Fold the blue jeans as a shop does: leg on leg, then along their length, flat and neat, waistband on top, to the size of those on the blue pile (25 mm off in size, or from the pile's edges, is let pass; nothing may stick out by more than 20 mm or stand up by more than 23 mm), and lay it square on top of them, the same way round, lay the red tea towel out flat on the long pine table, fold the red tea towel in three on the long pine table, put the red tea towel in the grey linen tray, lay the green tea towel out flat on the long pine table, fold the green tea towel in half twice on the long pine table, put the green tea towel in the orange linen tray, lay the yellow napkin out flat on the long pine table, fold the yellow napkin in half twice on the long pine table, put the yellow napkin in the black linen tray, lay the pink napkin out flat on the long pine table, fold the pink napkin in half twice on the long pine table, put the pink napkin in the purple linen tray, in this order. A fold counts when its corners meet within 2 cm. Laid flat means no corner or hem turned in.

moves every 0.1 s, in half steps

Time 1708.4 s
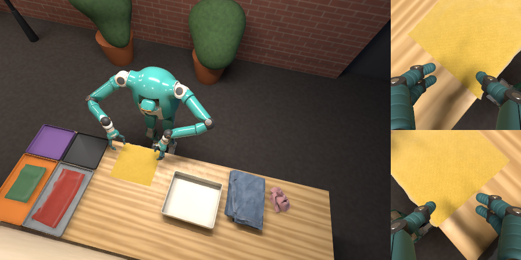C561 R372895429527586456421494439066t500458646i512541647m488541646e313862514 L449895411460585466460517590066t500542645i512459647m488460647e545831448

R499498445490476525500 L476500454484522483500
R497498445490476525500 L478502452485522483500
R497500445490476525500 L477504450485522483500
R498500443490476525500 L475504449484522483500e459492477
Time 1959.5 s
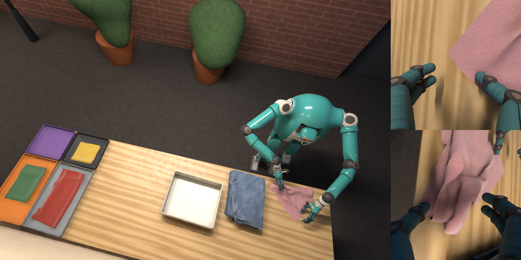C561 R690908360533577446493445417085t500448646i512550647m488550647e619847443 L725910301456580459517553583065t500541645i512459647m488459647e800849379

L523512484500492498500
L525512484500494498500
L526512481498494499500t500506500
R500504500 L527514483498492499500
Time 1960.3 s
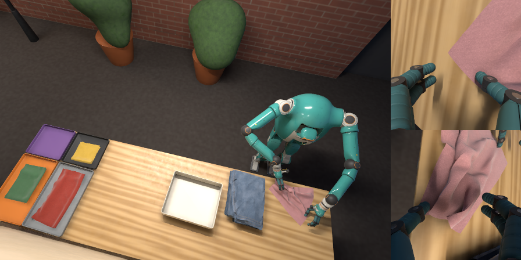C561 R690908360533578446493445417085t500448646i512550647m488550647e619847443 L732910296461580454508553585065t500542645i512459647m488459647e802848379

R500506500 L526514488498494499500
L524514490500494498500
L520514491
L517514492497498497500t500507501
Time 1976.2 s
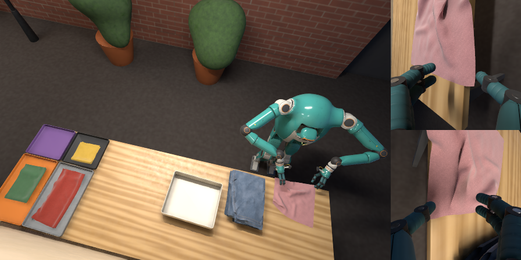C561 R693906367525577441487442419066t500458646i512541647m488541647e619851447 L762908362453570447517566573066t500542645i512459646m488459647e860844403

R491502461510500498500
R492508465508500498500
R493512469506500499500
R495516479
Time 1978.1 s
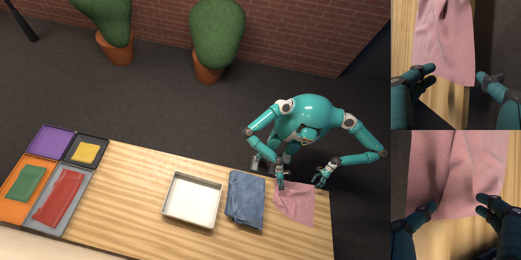C561 R692910359526580445486447416063t500460645i512541647m488541647e622850441 L762908362453570447517566573066t500542645i512459646m488459647e860844403

R501506506t500496501
R502504508t500494500
R502504508t500493500 L500500500
R502506508t500492500
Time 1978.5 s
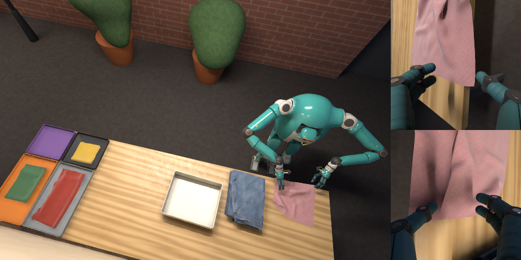C561 R692910360526579445486447416063t500461645i512541647m488541647e622850441 L762908362453570447517566573066t500542645i512459646m488459647e860844403

R502506508t500492500
R502506508t500491500
R500506508
R500506510t500490501
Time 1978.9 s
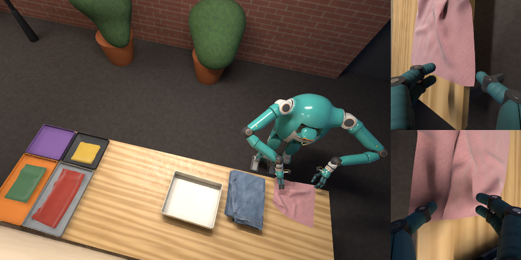C561 R692910361526579445486447417063t500460645i512541647m488541647e622850442 L762908362453570447517566573066t500542645i512459646m488459647e860844403

R500506510
R500506510500500502500t500490501
R500508510
Rt500490500
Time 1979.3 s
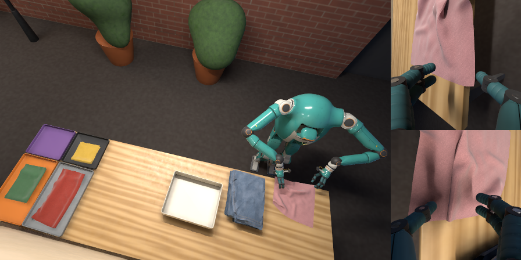C561 R692910362526579445487446417064t500460646i512541647m488541647e622850442 L762908362453570447517566573066t500542645i512459646m488459647e860844403

hold
Rt500489500
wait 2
R499500504t500488500
R499490506
R501484514496500501500
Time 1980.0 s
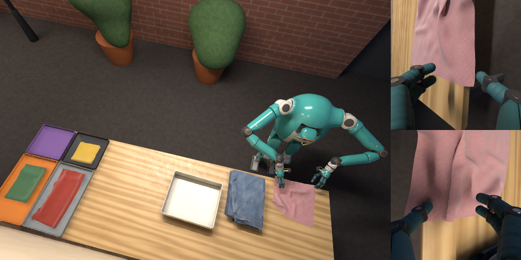C561 R692909363526580445487447416073t500450646i512541647m488541647e621850443 L762908362453570447517566573066t500542645i512459646m488459647e860844403

R506482523490500500500
R508486535488500501500t500506500
R510494543486500503500t500509500
R513504546486500503500t500509500
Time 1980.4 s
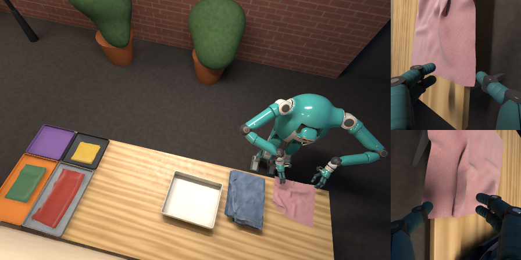C561 R694906371525574438488439422069t500455646i512541647m488541647e619852448 L762908362453570447517567573066t500542645i512459646m488459647e860844403

R510510543486502501500
R508512533490500500500
R506512523494500501500
R503508512496500501500
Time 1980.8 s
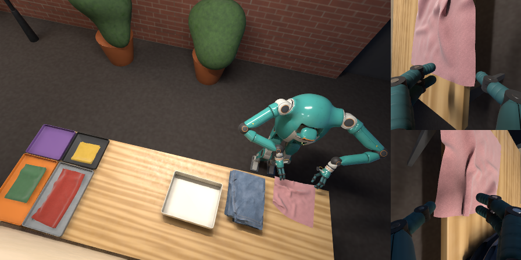C561 R696908378524570433488434426066t500458646i512541647m488541647e618857454 L762908362453570447517567573066t500542645i512459646m488459647e860844403

hold
hold
R498504500 L500504502
R498508500 L501510504e503520512
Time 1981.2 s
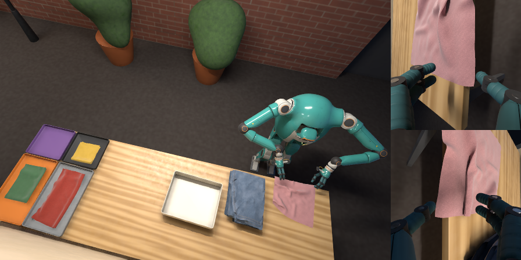C561 R696909378524570433488433427066t500458646i512541647m488541647e618858455 L762908362453570447517566573066t500542645i512459646m488459647e860844403

R496512501 L501516504e505536521
R497516503 L501520506e507544527
R497520503 L501524506e506548532
R498522500 L503526503e504550534
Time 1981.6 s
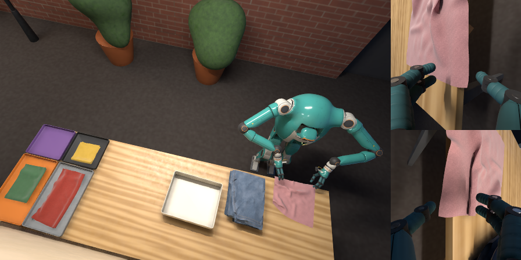C561 R695913378524570433488433427066t500458646i512541647m488541647e618859457 L762913363453570447517566573066t500542645i512459646m488459647e861853409

R499522496e507524513 L502526500e501544529
R499524494e510532518 L499526496e497536521
R495524487e511524510 L495524487e492524508
R493522479 L493522479e487514497
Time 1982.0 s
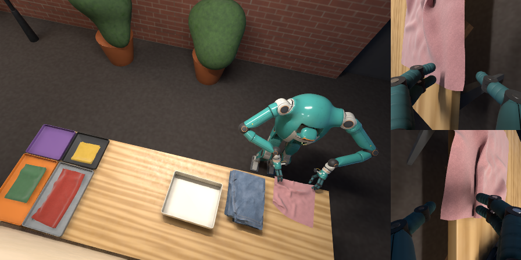C561 R694918376524570433488433426066t500458646i512541647m488541647e620864459 L762918361453570447517566573066t500542645i512459646m488459647e860861413

R492516473 L492518475e487510491
R493508473 L492510475
R494502477 L493506479
R495496481 L495498481
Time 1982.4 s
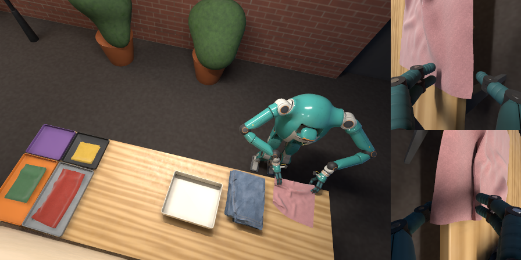C561 R693919370524570433488433426066t500458646i512541647m488541647e621864456 L760920356453570447517567573066t500542645i512459646m488459647e857862411

R497490488 L498494490
R499484496 L499486496
R500476500 L502476500
R500474500 L502474500
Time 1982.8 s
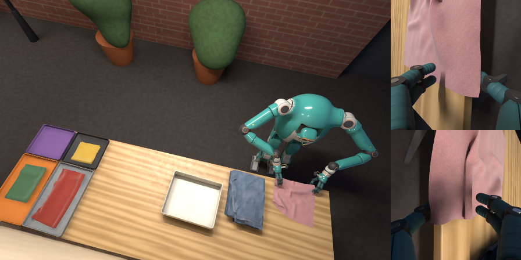C561 R693915369524570433488433427066t500458646i512541647m488541647e621862455 L760917355453570446517567573066t500542645i512459646m488459647e857860409

R500478498 L502478500
R500486500 L502484500
R500494500
R500498500
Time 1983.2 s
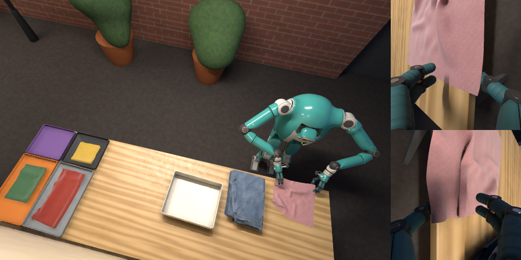C561 R693912369524570433488433426066t500458646i512541647m488541647e620861454 L760914355453570447517566573066t500542645i512459646m488459647e858858409

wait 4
L500498500
hold
hold
hold
R501502506t500508500i500492500m500492500 L501502506t500492500i500508500m500508500
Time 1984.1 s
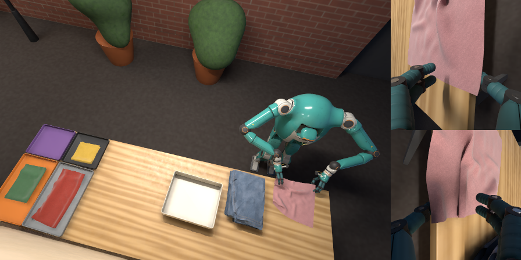C561 R693912369524570433488433427066t500458646i512541647m488541647e620861454 L760914355453570447517566573066t500542645i512459646m488459647e858858409

R502504510t500512500i500488500m500488500 L502504510t500488500i500512500m500512500
R500502510t500512500i500488500m500488500 L503504512t500488500i500512500m500512500
R500500510t500512500i500488500m500488500 L502500510t500488500i500512500m500512500
R500500510t500503499i500498499m500498499 L502500510t500497500i500502500m500502500
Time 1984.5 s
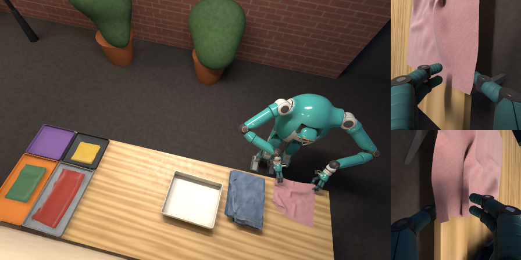C561 R693913371524570433488433427040t500471646i512528647m488528647e620861455 L761914357453570447517567573041t500529645i512472647m488472647e859858410

R502500508t500512497i500491498m500491498 L502502510t500489497i500509498m500509498
R500496502t500505500i500495500m500495500 L501496506t500495500i500505500m500505500
R499492496t500509498i500493499m500493499 L500490498t500491497i500507498m500508498
R498494492t500499501i500500501m500500501 L498490490t500500502i500501501m500501501
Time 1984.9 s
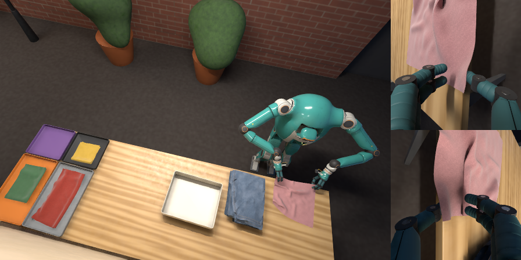C561 R693912372524570433488433427025t500479645i512521646m488521646e619861456 L761913358453570447517567573026t500521644i512479646m488479646e859858410

R497498488t500505499i500497499m500496499 L497494486t500495499i500504499m500504499
Rt500511497i500491498m500491498 Lt500488497i500510498m500509498
Rt500501500i500498500m500499500 Lt500502501i500499501m500499501
R498500500t500494502i500503501m500503501
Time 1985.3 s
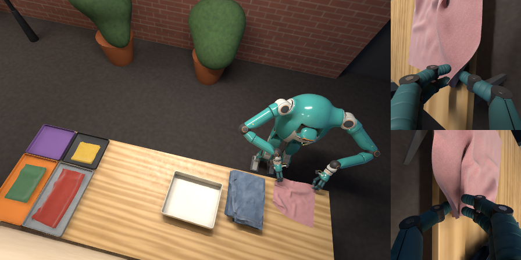C561 R693912371524570433488433426012t500486643i512516645m488516645e620860455 L761912357453570447517566573012t500513643i512485645m488484645e859857409

L500500500
Rm500503501
R500500500 Li500499500m500499500
hold
Rt500504500i500497500m500496500 Lt500495500i500505500m500505500
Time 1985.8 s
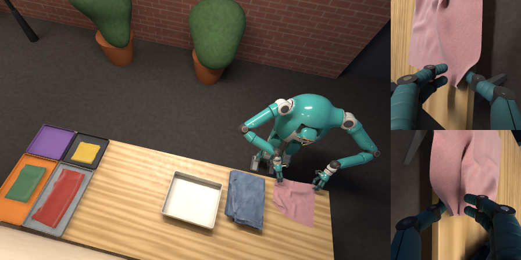C561 R692912371524570433488433426026t500478645i512521646m488521646e619860455 L761912357453570447517566573026t500522646i512479647m488479647e859857409

R500500502t500505500i500496500
R500502502t500505500m500495500 L500500502t500497500i500505500m500506500
R501504504t500505500i500496500m500495500 L501502504t500502500i500505500m500506500
R501504506t500505500i500496500m500496500 L501504504i500505500m500506500
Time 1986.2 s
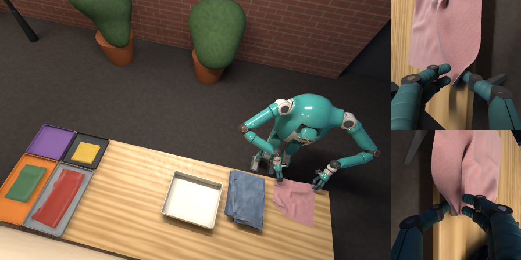C561 R692912371524570433488433427016t500483645i512517646m488516646e619860455 L761912357453570447517566573017t500518646i512484647m488485647e859857409

R501504504t500505500m500495500 L501504504i500505500m500506500
R500504502t500505500i500496500m500495500 L501504504i500506500m500506500
R501504504t500505500i500496500m500495500 L501504504i500506500m500506500
R501504504t500505500i500496500m500495500 L501504504i500506500m500506500
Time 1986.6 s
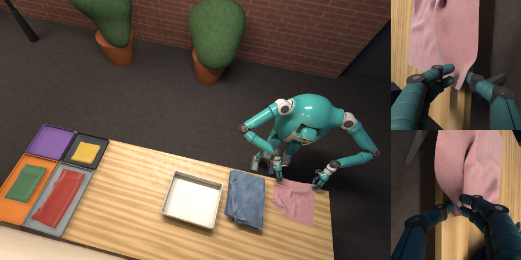C561 R693913372524570433488433426005t500489646i512513646m488510647e620861456 L761913358453570447517566573012t500520646i512491647m488492647e859858410

R501504504t500505500i500496500m500495500 Li500506500m500506500
R501504504t500505500i500496500m500495500 L499502502i500506500m500506500
R501502504t500505500i500496500m500495500 L499504504i500506500
R501502504t500505500i500496500m500495500 Lt500493498i500504498m500505498
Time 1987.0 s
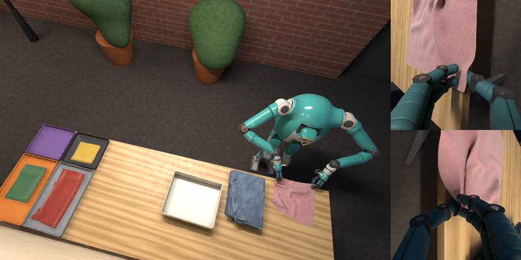C561 R693913373524570433488433426000t500494646i512508646m488506647e620862456 L761914358453570447517566573006t500520646i512497647m488498647e859859410

Ri500496500m500494499 L500502502t500483494i500511494m500512494
R500502502t500502499i500495500 L500502502t500474488i500517489m500518489
Ri500494500 Lt500476488i500517490m500518489
Ri500493499
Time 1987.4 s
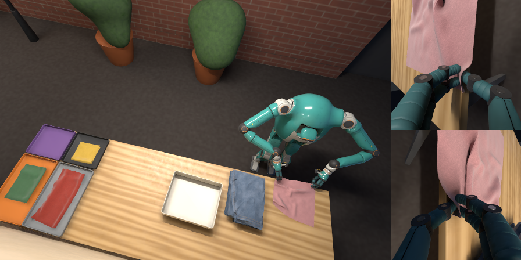C561 R693914373524570433488433426000t500493647i512506648m488505648e620862457 L761914359453570447517567573000t500514644i512500645m488502645e859859411

Rt500508496i500495497m500493497
Rt500519490i500488493m500486493
Rt500527484i500482490m500479489
Rt500529482i500479488m500477487
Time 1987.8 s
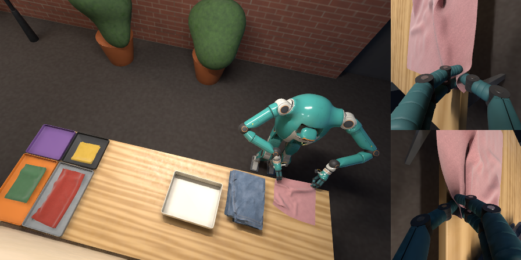C561 R693914373524570433488433426000t500496646i512505647m488504647e620862457 L761914359453570447517566573000t500511643i512503644m488503645e859859411

Ri500480489
hold
hold
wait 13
R500488498 L501490498
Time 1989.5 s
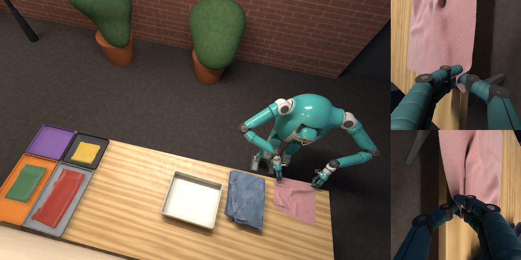C561 R693914373524570433488433426000t500498645i512504646m488503647e620862457 L761914359453570447517566573000t500511643i512503644m488503645e859859411

R499474496 L501478494
R496458491 L499460488
R493446487500502500500 L500444484
R492430483 L500430482
